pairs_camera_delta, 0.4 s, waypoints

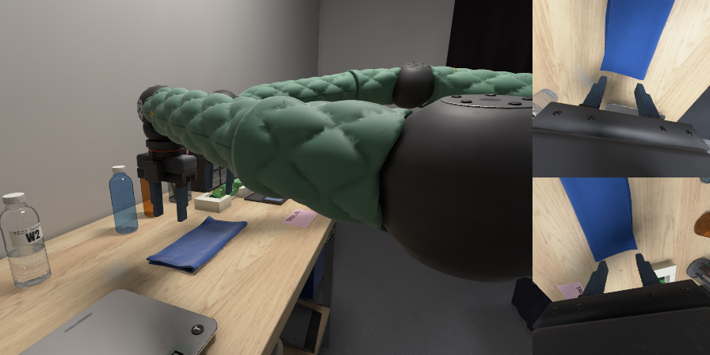R -128 25 775, -10 95 29, -92 -20 33, 50. L -200 72 596, -2 97 26, 93 12 -35, 50. Camera 336, -1 -97 -25

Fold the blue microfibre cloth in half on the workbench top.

R: position x=+58 y=-41 z=-36 rotation rx=-2.4 ry=+1.4 rz=-5.5 | L: position x=+59 y=-41 z=-35 rotation rx=-0.7 ry=+0.4 rz=-1.3
